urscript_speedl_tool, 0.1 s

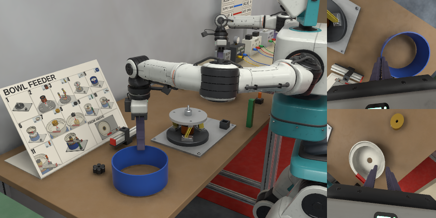R 282 549 1746, -2 97 -25, 8 26 96, 30. L -71 558 1017, 0 100 1, 3 1 -100, 3. Base. Camera 640, 0 39 92, 100 0 0

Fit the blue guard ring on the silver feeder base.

speedl(in_tool([0.000, 0.000, 0.000, 0.00, 0.00, 0.00]), a=5) # right
rq_move(195) # right
speedl(in_tool([0.000, 0.000, -0.096, 0.00, 0.00, 0.00]), a=5) # left
rq_move(255) # left
set_base([0.000, 0.000, 0.00])
